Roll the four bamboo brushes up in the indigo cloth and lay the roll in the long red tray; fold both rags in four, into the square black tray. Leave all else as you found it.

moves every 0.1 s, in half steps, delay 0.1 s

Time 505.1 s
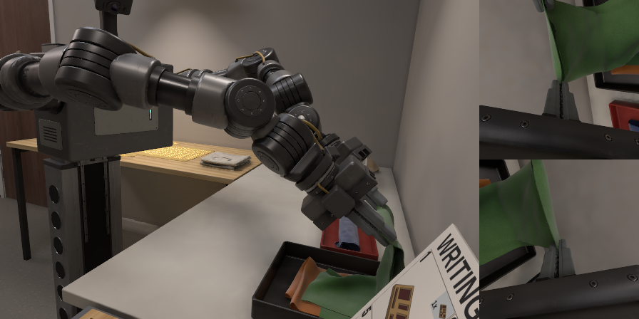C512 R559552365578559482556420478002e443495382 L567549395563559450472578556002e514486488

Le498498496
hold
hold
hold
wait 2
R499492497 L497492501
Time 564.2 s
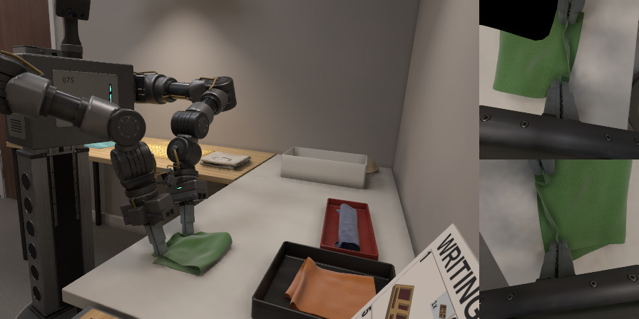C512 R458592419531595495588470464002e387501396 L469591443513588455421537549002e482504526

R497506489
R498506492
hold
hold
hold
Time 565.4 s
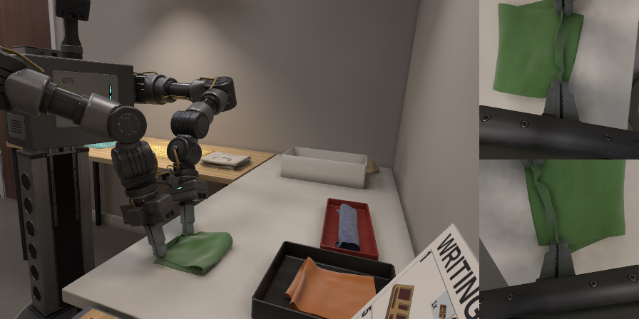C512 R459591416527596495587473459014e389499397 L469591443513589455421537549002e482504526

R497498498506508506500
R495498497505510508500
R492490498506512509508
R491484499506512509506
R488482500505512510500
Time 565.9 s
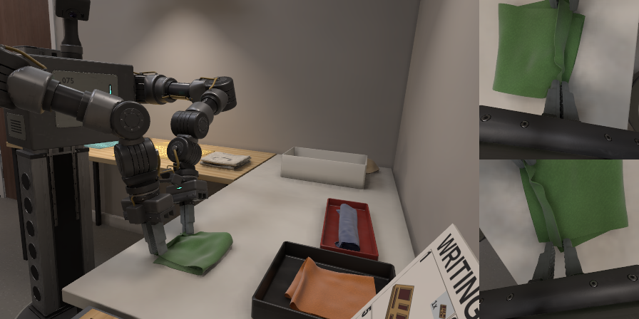C512 R457589415521598499585481450018e389498398 L469591443513589455421537549002e482504526

R490484501506512509500
R493490500505516508500
R495496501505518508504
R497500501506522506500
R497502501506526506500
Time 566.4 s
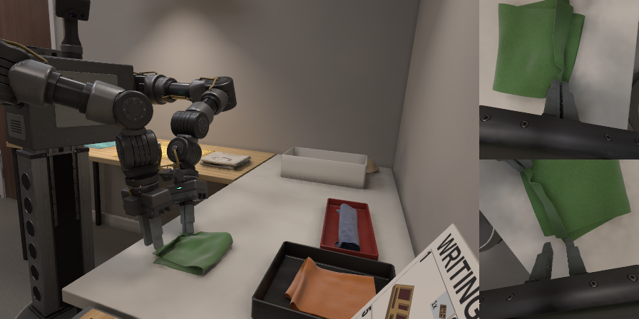C512 R455586416514599501578490438021e390497399 L469591443513589455421537549002e482504526

R497502501506530506500
R499500502506534506503
R499502502504536505500
R499502502504536505500
R499502502504538505500
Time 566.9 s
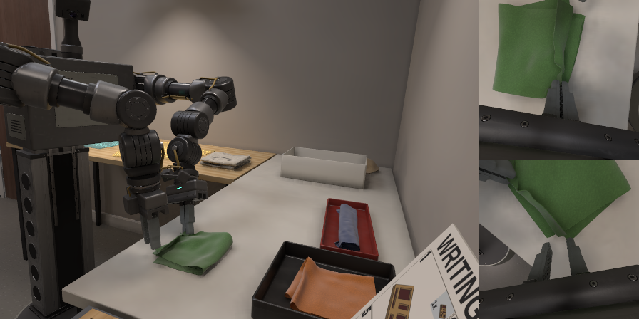C512 R453586416510599502556496418024e391499399 L469591443513589455421537549002e482504526

R500500500506538506504e503496502
R498502499504538505500
R498500499504536505500e504488505
R498502499504534505500
R500500500504534505503
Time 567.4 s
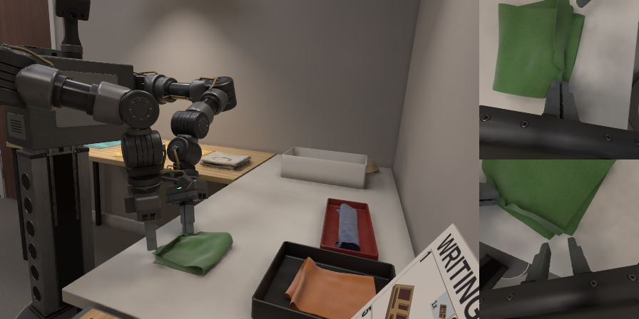C512 R452586416507600503526502403028e392498400 L469591443513589455421537549002e482504526

R499504502502534504500e502498501
R502504501502532504500
R502506504502532504500e506496506
R503510507502534504500
R504512509501534505500
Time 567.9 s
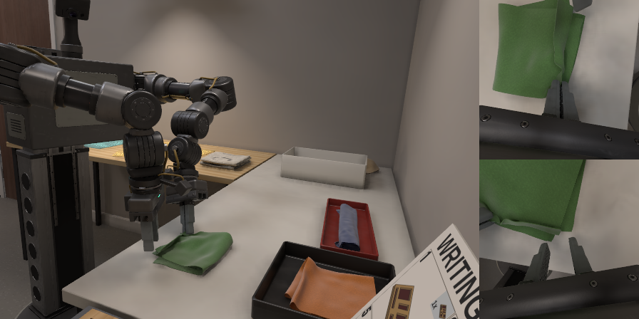C512 R452587417504600504495504400031e394498402 L469591443513589455421537549002e482504526

R504514509501532505503e510508506
R504514509501530503500e508508507
R503512507499528502503e506510506
R503512507501522503500e507510504
R502508504501516503500
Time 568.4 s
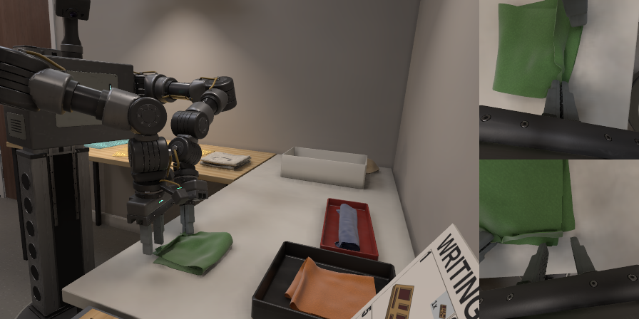C512 R453590419502600504467504406036e396501404 L469591443513589455421537549002e482504526

R502504501499508502500
hold
hold
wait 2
R501504503
R500508507502500501503
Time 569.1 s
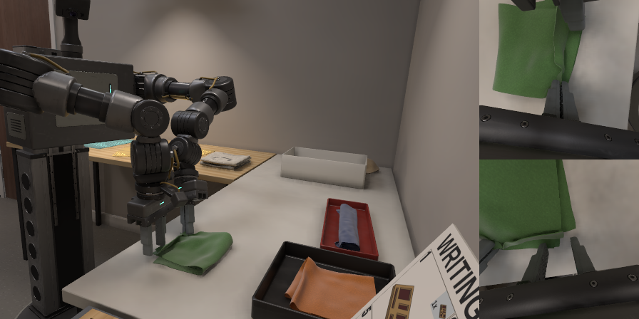C512 R453591420502600503462504407036e396501404 L469591443513589455421537549002e482504526

R502512508
R503512507502500501496
R501514503500500500500
R499514502
R500510500500500500506
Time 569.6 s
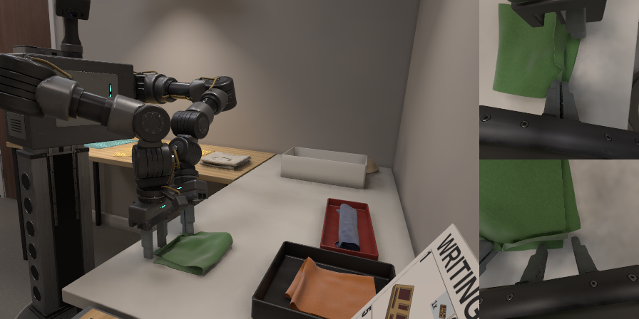C512 R453594422502600504462504407035e397503405 L469591443513589455421537549002e482504526

R500506500500500500497
hold
R502506501502500501496
hold
R502506501502500501496
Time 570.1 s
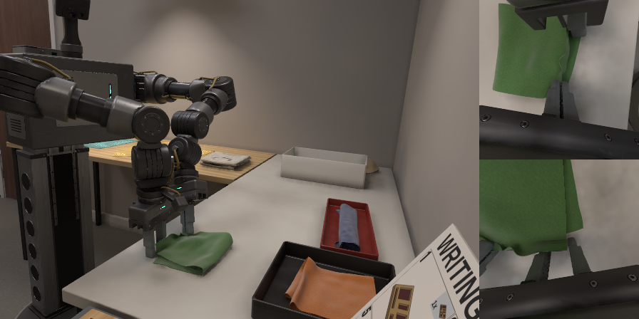C512 R453594422502600505462505407029e397504405 L469591443513588455421537549002e482504526

R502506504
R501506503500500500496
R502506504502500501500
R501506503503500499496
R502506504503500499500
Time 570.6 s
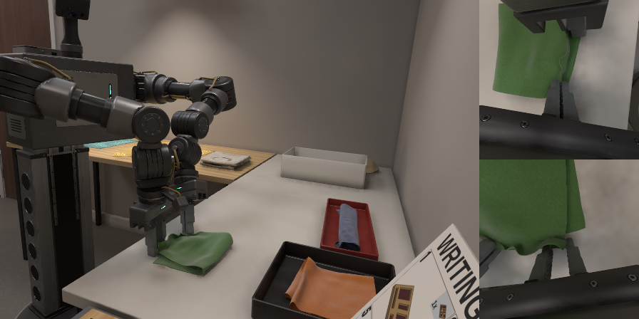C512 R453594423503600507462507408019e397504405 L469591443513588455421537549002e482504526

R501506503503500499496
R502506504
R502506504504500500496
R504506505505500499500
R502506504505500499497
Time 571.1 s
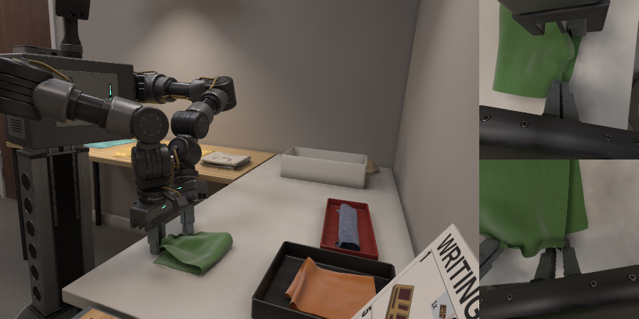C512 R454594424504599509462510408012e396504404 L469591443513588455421537549002e482504526

R502506504
R502506504502500501497
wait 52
R500504500
R500502500
R500500500
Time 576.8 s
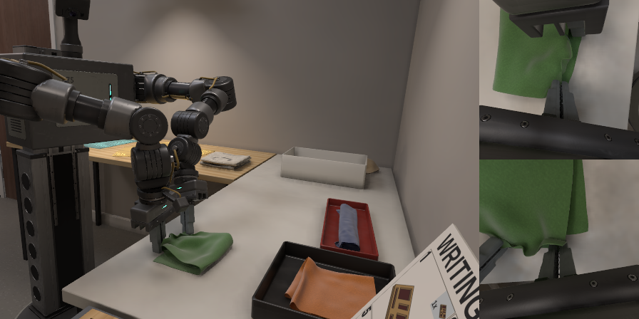C512 R454594425504599511463512408004e396505404 L469591443513588455421537549002e482504526

hold
hold
R501498498
R501492498
R503488499
R502490501
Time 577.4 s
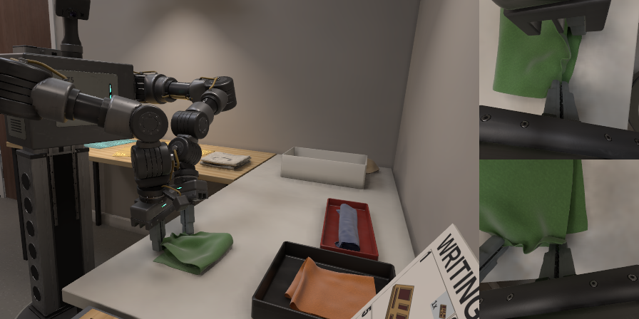C512 R454592425504599511463512408003e396504404 L469591443513589455421537549002e482504526

R502494501
hold
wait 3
R500502496
R501502494
R502500489501500498500
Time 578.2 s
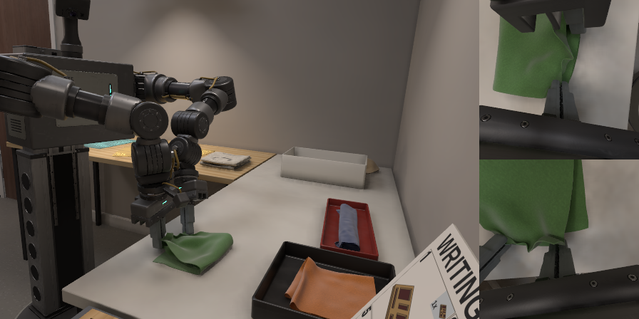C512 R454591425504599511463512408003e396503403 L469591443513589455421537549002e482504526

R502500489503500499500
R501500487
R501502487
R500502484501500498500
R500502484
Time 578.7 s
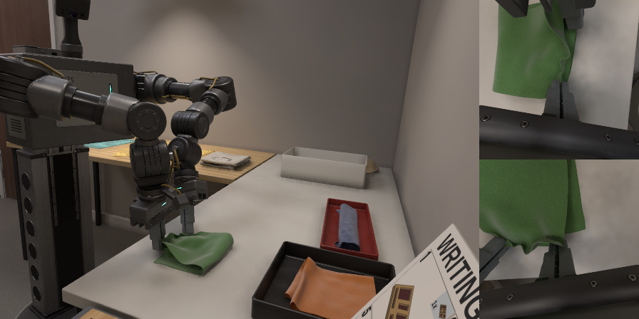C512 R455591422505599513463514408003e394504402 L469591443513588455421537549002e482504526

R499500483503502499500
R499500486
R501500487
R502502489
R501500491503500499500
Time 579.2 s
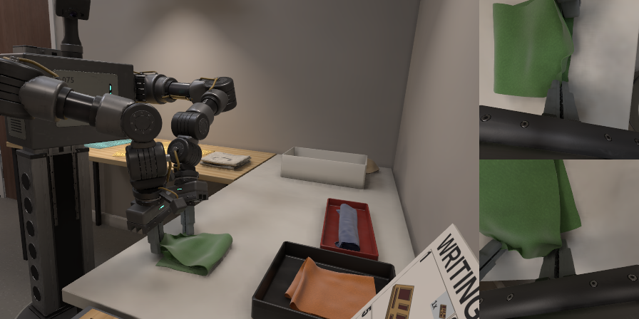C512 R455591419506599515462516409003e393504401 L469592443513589456421536549002e482504526

R500500493
hold
hold
hold
R500504500 L501500498
L499496497
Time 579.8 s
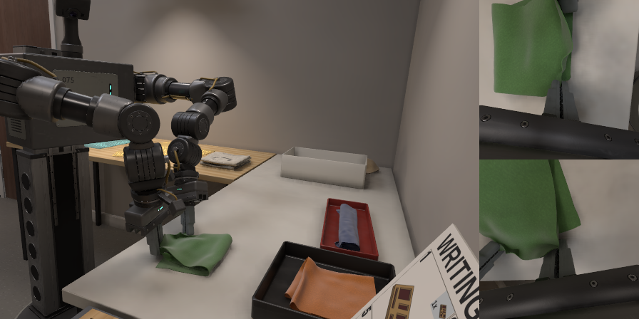C512 R455591418506599516462517409003e393504401 L469592443513589456421536549002e482504526

R499504502 L498492496
R496502502 L497490498
R493502503 L495494501
R491502504 L492498502
R488500504 L490500501
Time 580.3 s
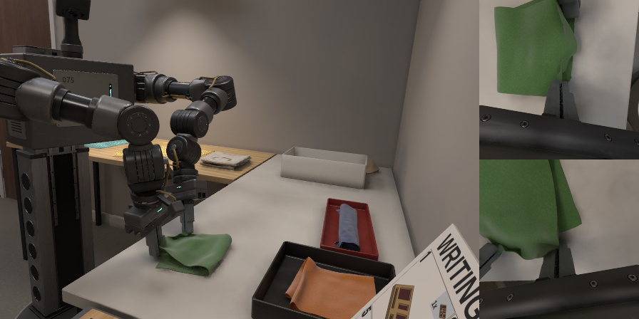C512 R454592418506599516462517409003e392505400 L468590443513589456421536549002e482503526

R485500505 L487500502
R482498506 L484500504
R480500509 L480500506
R478500510 L479502508
R476500509 L479502508e497494493
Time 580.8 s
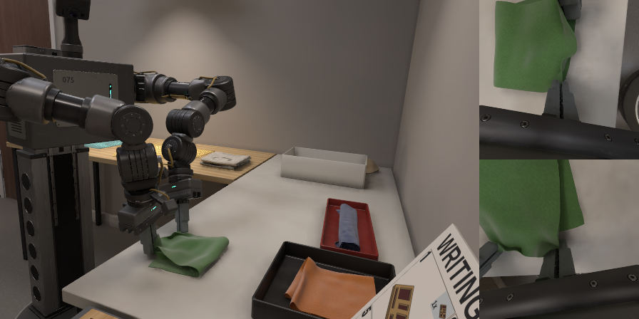C512 R450592420506599516462517409003e388505397 L464590444513589456421536549002e481503525

R476500509e485492486 L477500507
R475500511e484492488 L477498507
R477500512e487496487 L477500507
R478500510e487500487 L480500506
R481500508e487506490 L482502506
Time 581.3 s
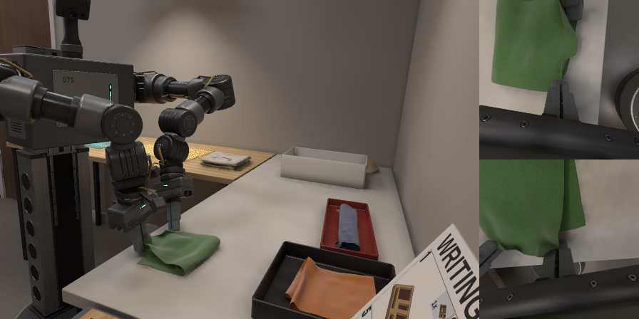C512 R443592422506599516462517409003e384504393 L458590446513589456421536549002e480502523

R484500507e492504490 L484502507
R487500506 L487500506
R490498505 L491498504
R493500503 L493500503
hold
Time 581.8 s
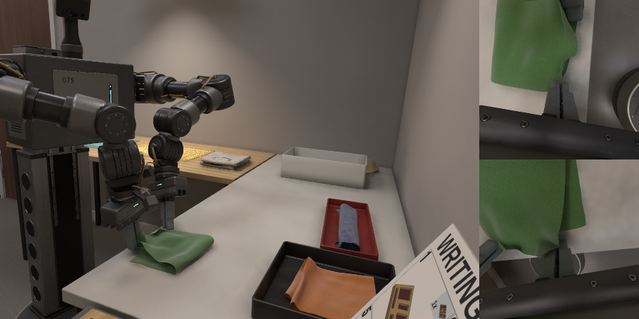C512 R440592424506599516462517409003e382504392 L455591447513589456421536549002e480502523

hold
hold
R495500501 L496500500
R488500500 L490500501
R484500500 L485500502
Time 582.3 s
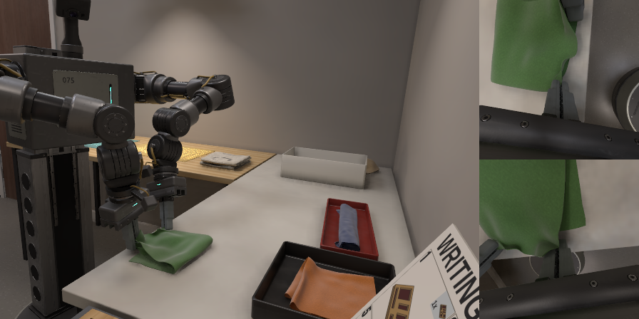C512 R439592424506599516462517409003e381504391 L454591447513589456421536549002e480502522

R484500500 L482500503
R483500501 L482502503
R481500500 L480500502
R480500502 L478500501
R478500501 L477500500
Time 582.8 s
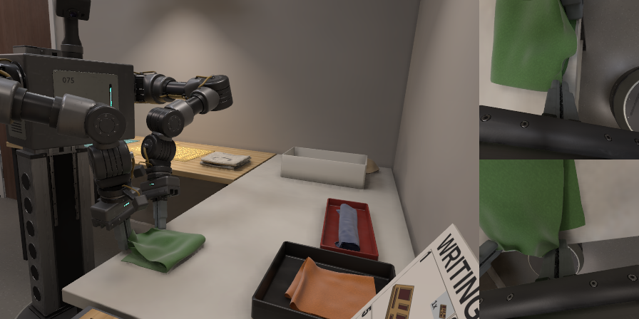C512 R434592424506599516462517409003e377505389 L449591448513589456421536549002e478503520

R478500501 L476500502
R478500501 L477500503
R477500503 L477500503
R477500503 L477502503
R480500502 L480500502
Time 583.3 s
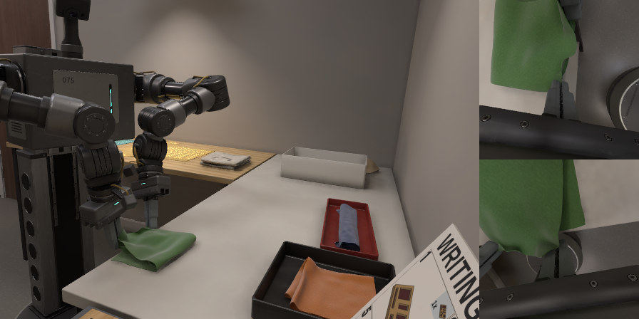C512 R428592424506599516462517409003e373505386 L443591448513589456421536549002e476503517

R481500500 L480500502
R482500499 L483498501
R484500500 L483500501
R487500502 L487500502
R489500503 L489500503
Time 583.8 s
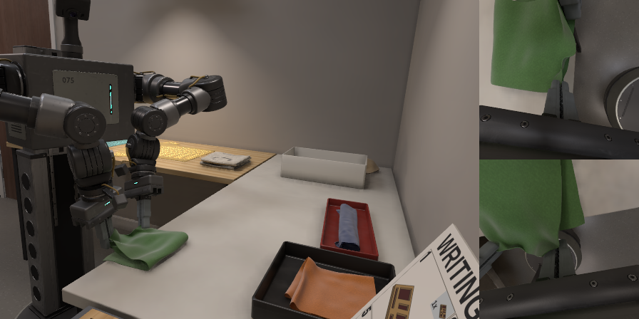C512 R424592425506599516462517409003e370506385 L438591448513589456421536549002e474503515

hold
hold
hold
R500500500498498499504 L500500500500500500515
R498500499498498499507 L497502501499502497507
R496500500497498501500
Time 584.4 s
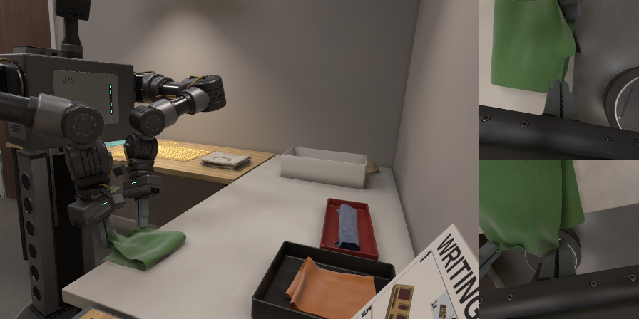C512 R423592425506599515463517409003e369506384 L438591449513589456421536549008e473503514

R494500499496496500507 L497502501499502497495
R494502499 L499500502499502497500
R495502497496498500505 L498500503499502497506
R492500498497496498500 L496500502499502497500
R492498498498496499504 L496502502499502497500
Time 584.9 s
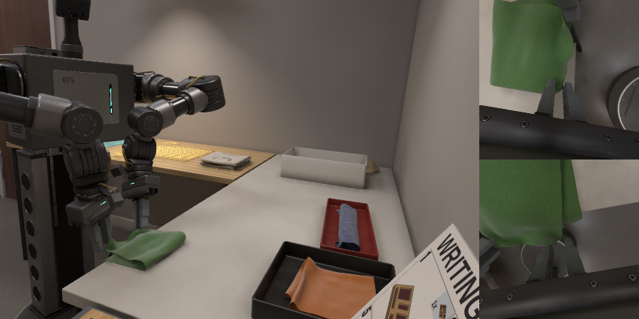C512 R422593424506599512465514407020e369505384 L437591449515588455423539551014e472503513

R491500495498496499500 L495500504499502497500
R491500495497496498503 L492500505499502497504
R491496495498496496500 L491498504499504495500e491492488
R491494495499494497503 L491500504499504495500e490492489
R491494495499494497500 L490500505
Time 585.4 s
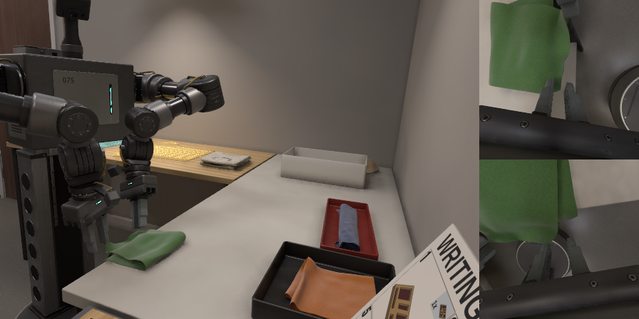C512 R420592423508599511469513406030e366505383 L435591450517587454426542552018e471502511

R492496498498494496500 L490500505499502497504
R496498500496492495500 L492498505499504495500
R496500502496490495500 L495498504499504495500
R493500503495486492500 L495500504499504495500
R493502503495482490503 L496500502499504495503
